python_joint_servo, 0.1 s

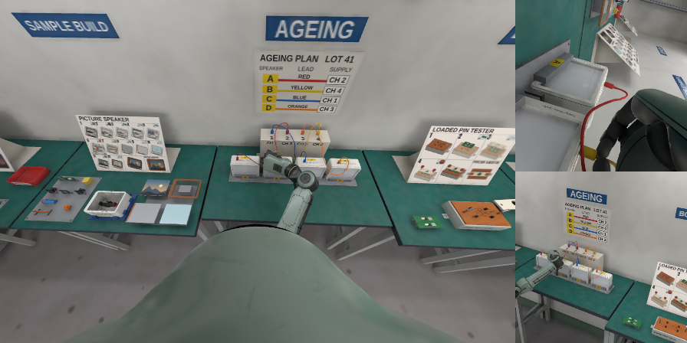R joints 29 8 104 68 -74 -134, 660 -78 923, 93 0 -37, 4 99 9, 0, tips 21 44 129, 26 63 131, 8 54 76, -13 51 67. Torso joints 605. Base. Camera 100 -1 1575, 58 -1 -81, -2 -100 0
arm.servo_j([0.498, 0.131, 1.821, 1.181, -1.295, -2.343])
arm.gripper.move(0.000)
arm.move_thumb(0.021, 0.044, 0.129)
arm.move_index(0.026, 0.063, 0.131)
arm.move_middle(0.008, 0.054, 0.076)
arm.move_ring(-0.013, 0.051, 0.067)
torso.move(0.605)
base.move(0.000, 0.000, 0.000)

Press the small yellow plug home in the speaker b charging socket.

arm.servo_j([0.496, 0.127, 1.802, 1.183, -1.289, -2.359])
arm.move_thumb(0.024, 0.062, 0.119)
arm.move_index(0.028, 0.048, 0.121)
arm.move_ring(-0.013, 0.050, 0.068)
torso.move(0.604)
